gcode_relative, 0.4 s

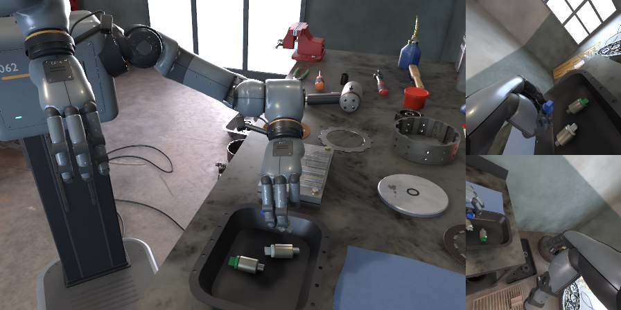R 494 34 254, 0 0 -100, 100 0 0, 96, tips 17 -13 122, 29 106 124, 6 107 125, -18 107 121. L 599 308 101, 33 -7 -94, -77 56 -31, 17, tips 17 -29 123, 25 -63 124, 6 -62 124, -13 -42 57. Camera 1045 9 556, -77 37 -53, 43 90 0

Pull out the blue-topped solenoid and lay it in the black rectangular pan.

T2 G91 G1 X41.6 Y-27.5 Z-25.2 A13.1 B-6.4 C-8.3 S1.7
